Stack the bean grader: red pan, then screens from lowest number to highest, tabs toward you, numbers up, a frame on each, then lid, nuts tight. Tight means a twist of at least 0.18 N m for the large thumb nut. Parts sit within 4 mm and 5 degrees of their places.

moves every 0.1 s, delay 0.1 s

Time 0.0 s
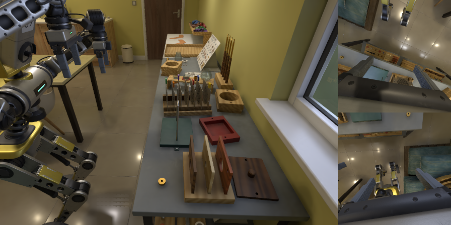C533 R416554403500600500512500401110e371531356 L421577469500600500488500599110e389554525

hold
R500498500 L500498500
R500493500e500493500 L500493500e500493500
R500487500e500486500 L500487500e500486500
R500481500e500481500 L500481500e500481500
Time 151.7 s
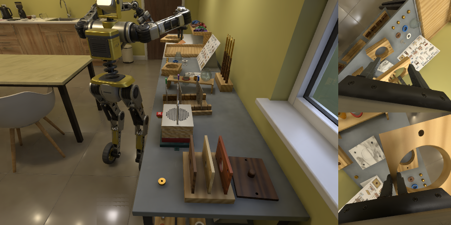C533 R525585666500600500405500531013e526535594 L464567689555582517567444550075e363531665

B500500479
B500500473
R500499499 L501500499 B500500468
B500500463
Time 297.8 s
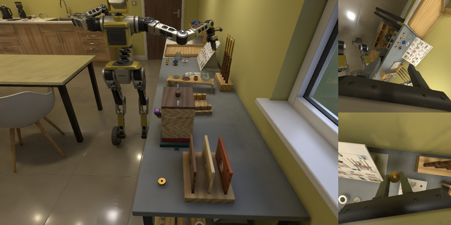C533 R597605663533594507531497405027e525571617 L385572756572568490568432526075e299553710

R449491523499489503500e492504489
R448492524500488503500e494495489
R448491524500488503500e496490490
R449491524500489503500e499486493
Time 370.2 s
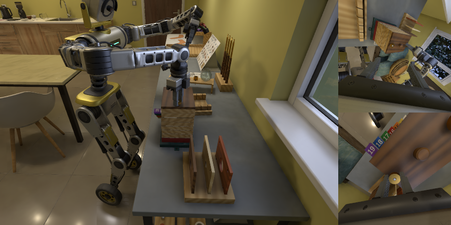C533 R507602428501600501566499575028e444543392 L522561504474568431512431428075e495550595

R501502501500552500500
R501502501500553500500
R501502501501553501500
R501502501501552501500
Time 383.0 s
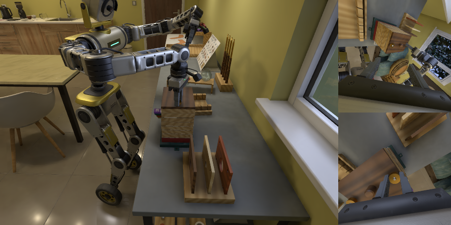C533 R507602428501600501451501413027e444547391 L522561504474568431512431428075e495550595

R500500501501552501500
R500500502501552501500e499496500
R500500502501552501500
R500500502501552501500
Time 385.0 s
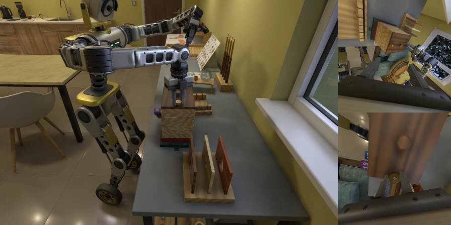C533 R507602428500600501596500528027e444542392 L522561504474568431512431428075e495550595

R501500501501552500500
R501500501501552500500e499493501
R501500501501552500500
R501500501501541500500
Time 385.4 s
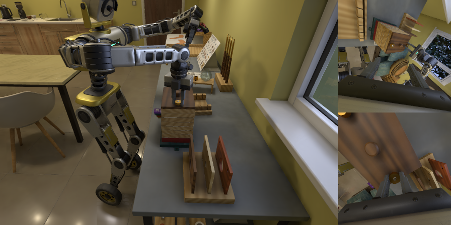C533 R507602428501600500588500452027e444540392 L522561504474568431512431428075e495550595

R501500501501520500500
hold
hold
R500500501501500500515
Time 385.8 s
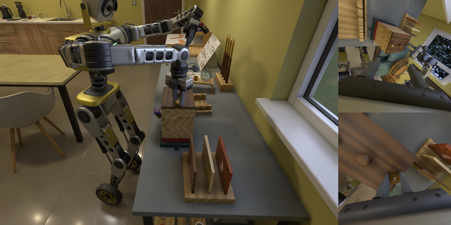C533 R507602428501600500571500430027e444539393 L522561504474568431512431428075e495550595

R500500501501500500513
hold
hold
R500500499500496500500 L500500499
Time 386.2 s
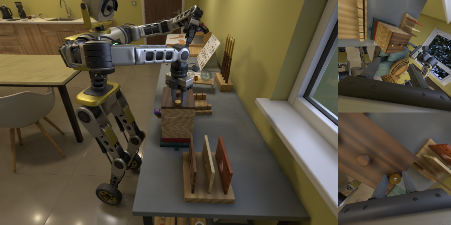C533 R507602428501600501571500430040e444539393 L523561505474568431512431428075e495550595

R500500499500478500500
R500500499500459500500
R500501499500450500500
R500501501500448499500 L500500501
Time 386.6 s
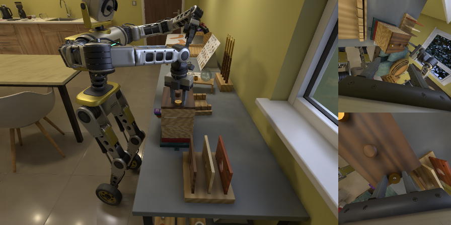C533 R507602428500600501593500464040e444540392 L523561504474568431512431428075e495550595

R500500501500447499500
R500500501499447499500
R500500500499448499500e500500500
R500500499500448499500
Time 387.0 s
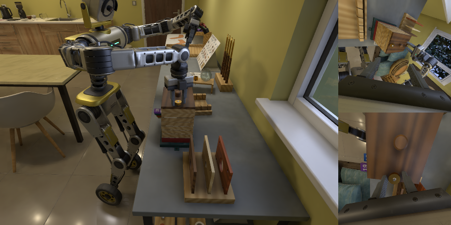C533 R507603428501600501591499541040e444542392 L523561505474568431512431428075e495550595

R500499499500447500500
R500500500499447500500
R500500501499448499500
R500501501500448499500
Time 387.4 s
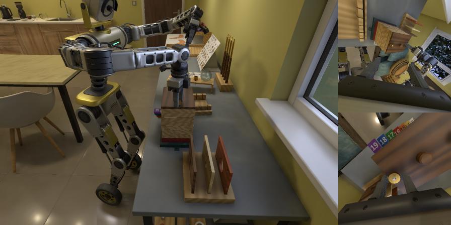C533 R507602428500600501536499593040e444543392 L523561505474568431512431428075e495550595

R500500500500448500500
R500500499500448500500e500500500
R500500500500447499500
R500500500500447499500
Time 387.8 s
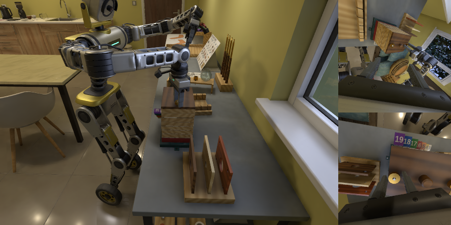C533 R507603428500600501459499591040e444545392 L523561505474568431512431428075e495550595

R500500500500448499500
R500500500500448499500
R500500500499448500500
R500500500499448500500
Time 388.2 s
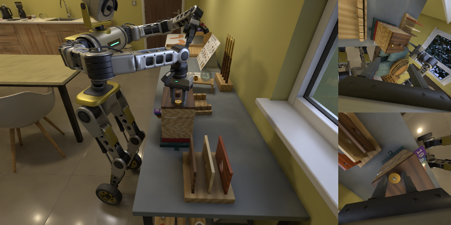C533 R507603428501600501407500536040e444546391 L523561505474568431512431428075e495550595

R500500500500447499500e500500500
R500500500500447499500
R500500499500448499500
R500500500500448500500
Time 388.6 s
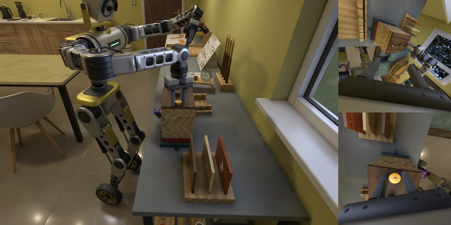C533 R507602428501600501409501459040e444547391 L523561505474568431512431428075e495551595

R500501500499448500500
R501500500499447499500
R500500500500447499500
R499500500500451500500e500499500
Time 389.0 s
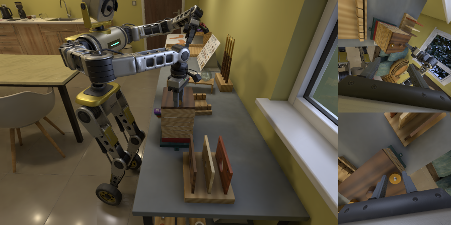C533 R507602428501600501465501406040e444548391 L523561505474568431512431428075e495551595

R500500500500470500500
R500500500500489500500
R500500500
R500500500500500500460
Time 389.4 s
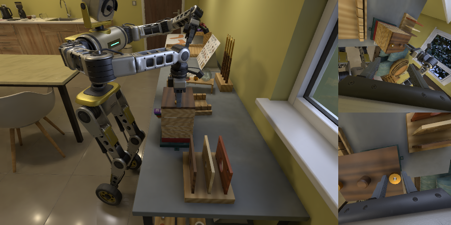C533 R507603428500600501501501400040e444548391 L523561505474568431512431428075e495550595

hold
hold
hold
R500500501500504500500
R500500501500522500500
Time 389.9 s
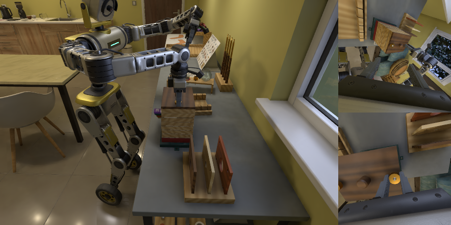C533 R507603428500600501501501400027e444548391 L523561504474568431512431428075e495550595

R500500501500542500500
R500500501500551501500
R500500501500553501500
R500500501501553501500e501497501 L500500500
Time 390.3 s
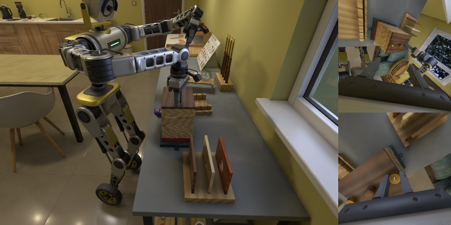C533 R507603428501600501452501412027e444548391 L523561504474568431512431428075e495550595

R500500501501553501500
R500500501501553501500
R500500501501552501500
R500500502501552501500e499496500
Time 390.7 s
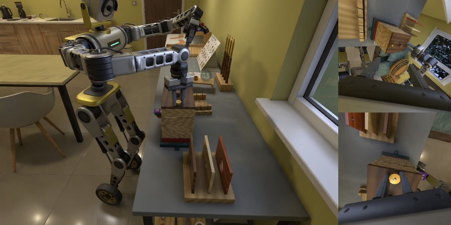C533 R507603428501600501404501472027e444547391 L523561504474568431512431428075e495550595

R500500501501553501500
R500500501501553501500
R501500501501553501500
R501500501501553501500
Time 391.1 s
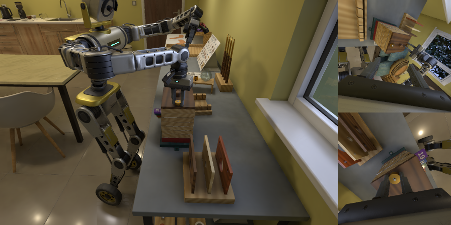C533 R507603428501600500412501548027e444546391 L523561504474568431512431428075e495550595

R501500501501552501500
R501500501501552501500e500495501
R501500501502553500500
R501500501502553500500
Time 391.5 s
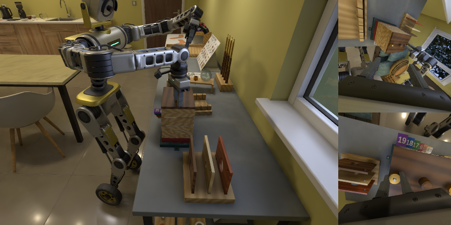C533 R507603428501600500472500596027e444544392 L522561504474568431512431428075e495550595

R501500501502553500500
R501500501501553500500
R501500501502552500500
R501500501502552500500e500495501
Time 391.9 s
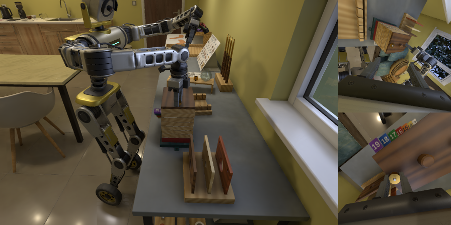C533 R507603428501600500549500587027e444543392 L523561504474568431512431428075e495550595

R501500501501553500500
R501500500501553500500
R501500500501552500500
R501500500501552500500
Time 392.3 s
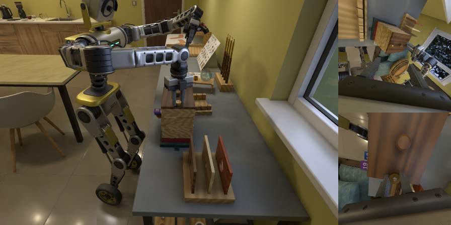C533 R507603428501600500596499527027e444542392 L523561504474568431512431428075e495551595

R501500500501553500500
R500500500502553500500
R500500500502549500500e499495500
R500500500501531500500
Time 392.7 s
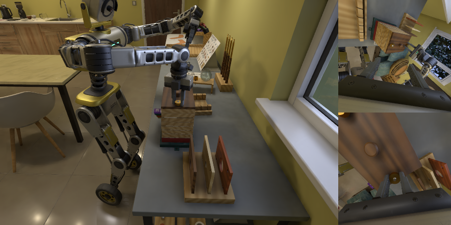C533 R507603428501600500587500451027e444541392 L523561505474568431512431428075e495551595

hold
hold
hold
R500500500501500500515
